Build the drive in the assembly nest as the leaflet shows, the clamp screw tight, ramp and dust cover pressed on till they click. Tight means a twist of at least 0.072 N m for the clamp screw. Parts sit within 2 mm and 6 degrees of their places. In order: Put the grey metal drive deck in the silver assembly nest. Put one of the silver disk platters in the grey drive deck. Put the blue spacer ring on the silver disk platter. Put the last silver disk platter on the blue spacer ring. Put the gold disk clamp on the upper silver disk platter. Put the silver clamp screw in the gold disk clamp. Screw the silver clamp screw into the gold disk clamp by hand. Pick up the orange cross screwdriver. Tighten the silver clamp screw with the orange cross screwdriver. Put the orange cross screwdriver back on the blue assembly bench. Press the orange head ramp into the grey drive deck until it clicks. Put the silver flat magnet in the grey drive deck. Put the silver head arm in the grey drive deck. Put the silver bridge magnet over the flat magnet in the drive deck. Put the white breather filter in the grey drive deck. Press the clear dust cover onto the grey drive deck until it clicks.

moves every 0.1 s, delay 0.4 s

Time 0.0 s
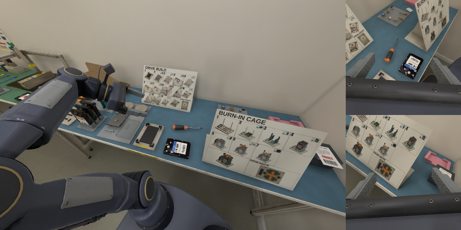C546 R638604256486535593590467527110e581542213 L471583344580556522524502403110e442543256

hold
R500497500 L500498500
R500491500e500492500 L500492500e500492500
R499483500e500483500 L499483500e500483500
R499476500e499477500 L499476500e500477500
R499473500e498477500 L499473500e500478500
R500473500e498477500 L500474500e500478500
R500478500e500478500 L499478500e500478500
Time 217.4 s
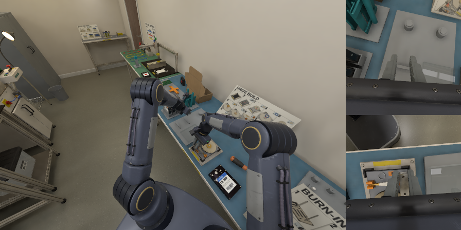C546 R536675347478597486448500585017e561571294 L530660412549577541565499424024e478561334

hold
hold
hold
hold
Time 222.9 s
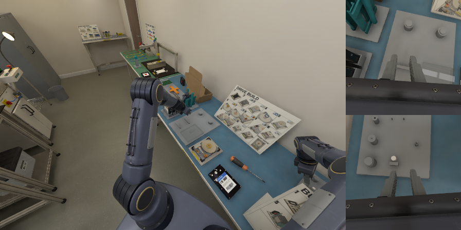C546 R677671295537582458424501435026e611578271 L530660412549577541565500424024e478561334

hold
hold
hold
hold
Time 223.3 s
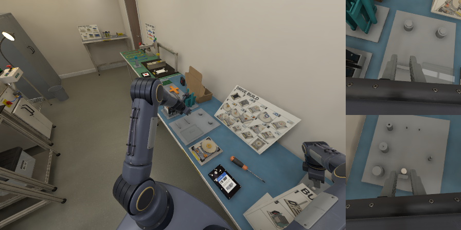C546 R685674292541582460431499428026e615581269 L530660412549577542565500424024e478561334

R498499500
hold
R498499500
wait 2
R505506494
R511512489
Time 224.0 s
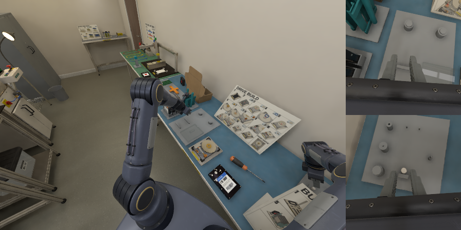C546 R685673292541582460431500428026e615581269 L530660412549577541565500424024e478561334

R512518487
R508518491
R503517495
R501513498e505511501
R500507499e503507500
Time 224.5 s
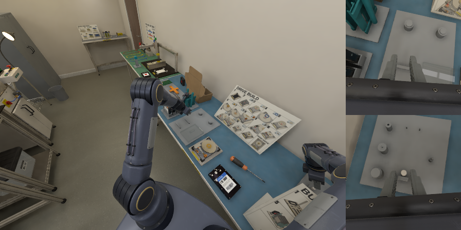C546 R687676290541582460431500428026e616583269 L530660412549577541565500424024e478561334

Re502504500
hold
R499498500500500500474
hold
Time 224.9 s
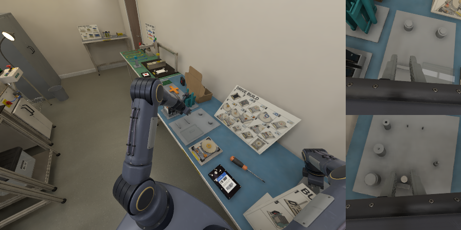C546 R689683288541582460431500428026e619588269 L530660412549577541565500424024e478561334

R499499499
hold
R499499499
hold
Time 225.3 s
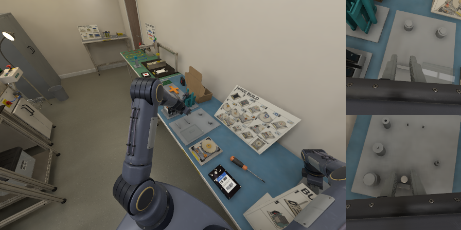C546 R689684288541582460431500428026e619588269 L530660412549577542565500424024e478561334

R499497500
R499490500
R499481499
R499473499
R499470499
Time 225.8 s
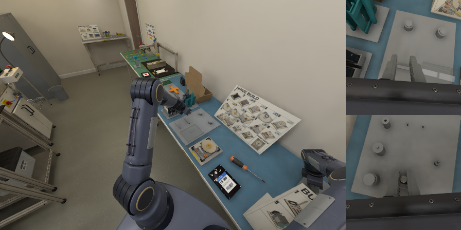C546 R689684288541582460431499428013e619588269 L530660412549577542565500424024e478561334

R499474499
R499480499
R499489499
hold
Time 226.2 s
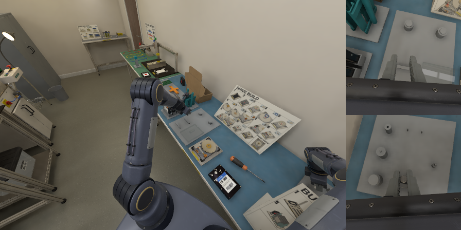C546 R689677288541582460431500428013e618584267 L530660412549577542565500424024e478561334

hold
hold
R488499507500496499500
R476499516500491499500
